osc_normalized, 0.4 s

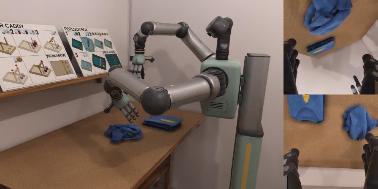R 522 -74 1110, 0 0 -100, 0 100 0, 126, tips 0 -75 145, 23 74 147, 0 74 147, -23 74 147. L 503 176 987, 6 -75 -65, 85 -31 44, 126, tips 0 76 145, 23 -74 147, 0 -74 147, -23 -74 147. Base. Camera -13 1366 1363, 33 -92 -22, -94 -34 4

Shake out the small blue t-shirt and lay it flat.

[0.000, 0.000, 0.000, 0.000, 0.000, 0.000, -1.00, 0.000, 0.000, 0.000, 0.000, 0.000, 0.000, 0.000, 0.000, 0.000, 0.000, 0.000, 0.000, -0.015, -0.232, -0.169, 0.288, 0.300, 0.055, -1.00, 0.000, 0.000, 0.000, 0.000, 0.000, 0.000, 0.000, 0.000, 0.000, 0.000, 0.000, 0.000, 0.000, 0.000, 0.000]
